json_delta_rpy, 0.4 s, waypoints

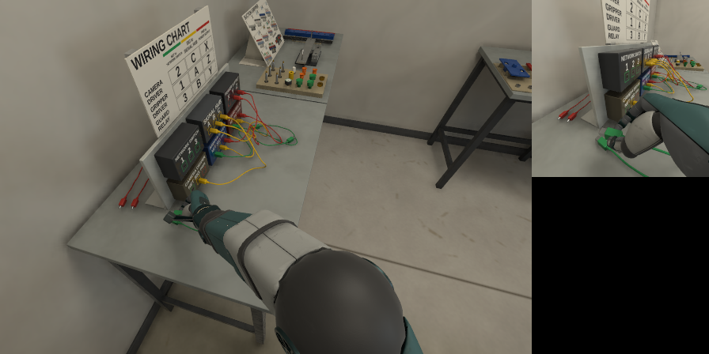R 34 694 95, -50 47 -73, 68 73 0, 3, tips 17 34 124, 17 59 125, 7 45 63. Base. Head 53 49. Camera -13 235 698, 40 53 -75, 79 -61 0

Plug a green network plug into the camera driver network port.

{"arm": {"position": {"x": 0.3, "y": 0.2, "z": -0.2}, "rotation": {"roll": 0.0, "pitch": 0.1, "yaw": 0.1}, "grip": 0.00, "thumb": {"thumb_x": 2.4, "thumb_y": 16.9, "thumb_z": -6.0}, "index": {"index_x": 2.2, "index_y": -16.5, "index_z": -6.8}, "middle": {"middle_x": 0.0, "middle_y": 0.0, "middle_z": -0.1}}, "base": {"forward": -97.2, "left": 8.0, "turn_left": -10.0}}
